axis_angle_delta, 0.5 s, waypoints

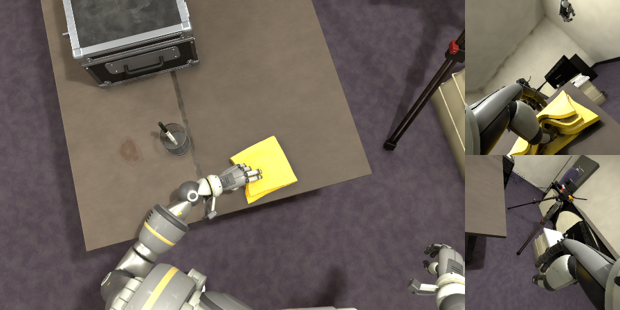R 630 -306 254, 0 0 -100, 100 0 0, 11, tips 12 28 105, 20 51 105, 5 51 105, -8 34 55, -18 33 50. L 621 156 38, 50 -41 -77, -59 49 -64, 40, tips 12 -13 104, 20 -65 106, 5 -65 106, -8 -34 55, -18 -33 50. Camera 451 115 1181, 17 11 -98, 50 -87 -1

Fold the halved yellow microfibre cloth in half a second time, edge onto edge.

right position: 0.0 0.0 0.0; gripper: 1.1; thumb: 0.0 0.0 0.0; index: 0.0 0.0 0.0; middle: 0.0 0.0 0.0; ring: 0.0 0.0 0.0; little: 0.0 -0.1 0.0
left position: -2.1 -2.4 0.1; gripper: 4.0; thumb: 0.0 0.0 0.0; index: 0.0 0.0 0.0; middle: 0.0 0.0 0.0; ring: 0.0 0.0 -0.1; little: 0.0 0.0 0.0
